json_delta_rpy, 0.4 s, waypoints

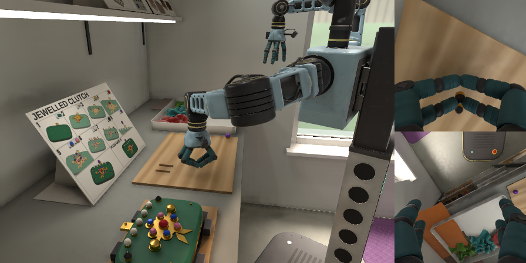R 365 -248 327, 0 0 -100, 0 100 0, 112, tips 19 -66 131, 19 66 131, -19 66 131, -19 -66 131. L 330 373 35, -6 4 -100, 60 80 0, 0, tips 19 6 108, 19 -7 108, -19 -11 109, -19 11 109. Base. Camera -167 1001 476, 58 -73 -36, -78 -62 0

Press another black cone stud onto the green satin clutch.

{"right": {"position": {"x": 0.1, "y": 0.0, "z": 0.0}}, "left": {"position": {"x": -30.9, "y": 53.9, "z": 23.6}, "rotation": {"roll": 0.1, "pitch": 0.1, "yaw": 1.8}, "thumb": {"thumb_x": 0.0, "thumb_y": -0.6, "thumb_z": -0.6}, "index": {"index_x": 0.0, "index_y": 1.8, "index_z": -1.5}, "middle": {"middle_x": 0.0, "middle_y": 5.2, "middle_z": -2.8}, "ring": {"ring_x": 0.0, "ring_y": -4.6, "ring_z": -2.6}}, "base": {"forward": -0.1, "left": 0.1, "turn_left": 0.0}}
